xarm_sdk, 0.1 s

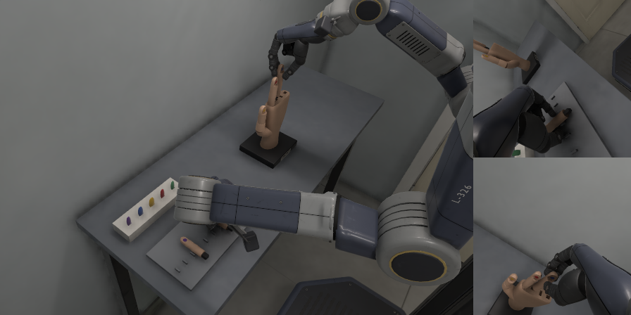R 460 -76 242, 9 4 -99, 100 -4 9, 7, tips 15 37 123, 24 59 125, 5 57 124, -10 41 58, -20 38 54. L 411 202 24, 26 0 -97, -1 100 0, 14, tips 15 -26 124, 15 -67 126, 7 -43 74, -10 -40 66, -22 -39 59. Base. Camera 153 576 650, 38 -61 -69, -80 -59 9
right.set_servo_cartesian([459.6, -76.4, 242.4, 174.7, -2.4, 88.2])
right.set_gripper_position(59)
right.move_thumb(15.0, 36.7, 123.4)
right.move_index(24.4, 59.2, 125.4)
right.move_middle(5.4, 57.4, 124.3)
right.move_ring(-9.7, 41.2, 57.8)
right.move_little(-20.1, 38.4, 53.9)
left.set_servo_cartesian([411.4, 202.4, 23.5, -179.9, 15.1, -179.6])
left.set_gripper_position(125)
left.move_thumb(15.3, -26.0, 124.3)
left.move_index(15.4, -67.3, 125.8)
left.move_middle(6.6, -43.1, 73.7)
left.move_ring(-9.9, -40.5, 65.5)
left.move_little(-21.5, -39.3, 59.3)
base.move(0.0, 0.0, 0.0)

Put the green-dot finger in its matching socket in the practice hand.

right.set_servo_cartesian([459.4, -76.8, 241.8, 174.8, -2.4, 88.2])
right.set_gripper_position(0)
right.move_thumb(17.8, 55.2, 116.3)
right.move_index(21.9, 46.9, 120.9)
right.move_middle(5.4, 49.7, 120.6)
right.move_ring(-9.9, 41.3, 57.3)
right.move_little(-19.4, 38.3, 54.2)
left.set_servo_cartesian([411.3, 202.6, 23.0, -179.9, 15.1, -179.8])
left.set_gripper_position(63)
left.move_thumb(15.2, -29.9, 124.3)
left.move_index(15.4, -60.6, 125.8)
left.move_middle(6.5, -43.2, 73.0)
left.move_ring(-10.0, -40.5, 65.6)
left.move_little(-21.4, -39.4, 59.3)
base.move(-0.1, 0.1, 0.0)
